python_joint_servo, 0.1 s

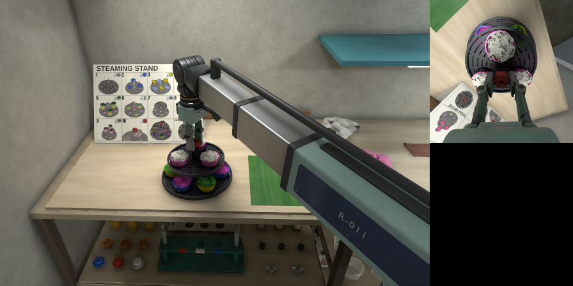R joints 35 94 140 140 0 -94 -26, 657 -422 947, 0 0 -100, 16 99 0, 29. Torso joints 630. Base. Camera 272 268 1456, 35 -76 -55, -91 -40 -3
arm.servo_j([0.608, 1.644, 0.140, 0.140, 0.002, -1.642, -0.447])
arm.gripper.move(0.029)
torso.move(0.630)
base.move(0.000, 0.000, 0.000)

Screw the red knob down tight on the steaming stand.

arm.servo_j([0.607, 1.643, 0.140, 0.140, 0.000, -1.640, 0.216])
arm.gripper.move(0.014)
